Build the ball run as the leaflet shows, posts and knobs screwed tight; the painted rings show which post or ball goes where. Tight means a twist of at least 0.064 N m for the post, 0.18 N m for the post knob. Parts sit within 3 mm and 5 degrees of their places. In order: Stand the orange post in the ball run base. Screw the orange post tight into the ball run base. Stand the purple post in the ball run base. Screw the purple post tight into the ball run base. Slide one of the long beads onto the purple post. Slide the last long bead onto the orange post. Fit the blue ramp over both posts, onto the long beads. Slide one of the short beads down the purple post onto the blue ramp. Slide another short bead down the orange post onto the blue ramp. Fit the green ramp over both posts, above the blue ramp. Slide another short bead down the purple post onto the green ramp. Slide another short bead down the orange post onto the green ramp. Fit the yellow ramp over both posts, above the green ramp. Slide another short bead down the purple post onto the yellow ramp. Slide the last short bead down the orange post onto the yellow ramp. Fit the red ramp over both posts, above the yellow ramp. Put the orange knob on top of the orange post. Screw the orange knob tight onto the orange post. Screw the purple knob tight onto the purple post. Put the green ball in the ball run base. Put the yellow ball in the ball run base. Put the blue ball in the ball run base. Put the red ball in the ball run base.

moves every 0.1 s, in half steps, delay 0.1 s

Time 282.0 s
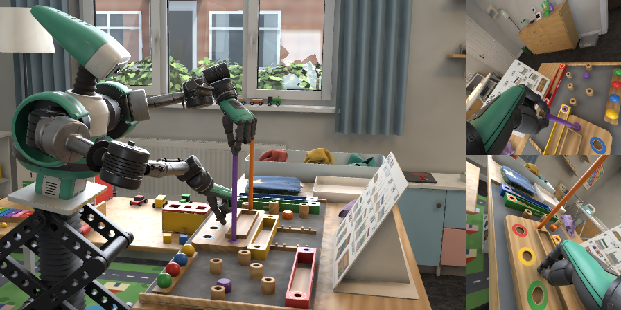C511 R495629653512599508580486559000t508546623i518548625m507543574r490541566l478539560e442566558 L504568616499600500434499575000t509464625i522445626m506455569r490458562l478460556e475540718

Lt497498500i503502500
Lt495500500i505499500
Lt495501500i504498500
Lt500504500i500496500
L503504502t506506500i494494500
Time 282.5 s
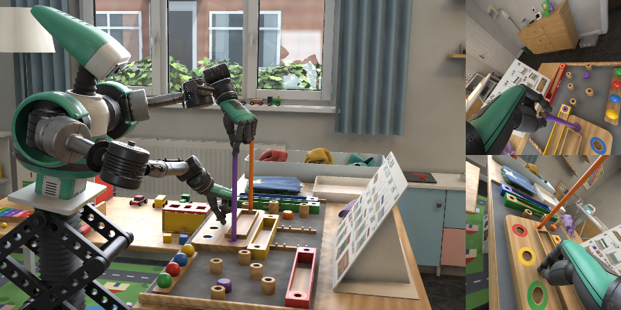C511 R495629653512599508580486559000t508546623i518548625m507543574r490541566l478539560e442566558 L504568616499600500434499575000t503464625i528444626m506455569r490458562l478460556e475540718

Lt512506500i489494500
Lt512504500i490496500
Lt508499499i494502499
Lt503491498i499509498
Lt501486497i502515497
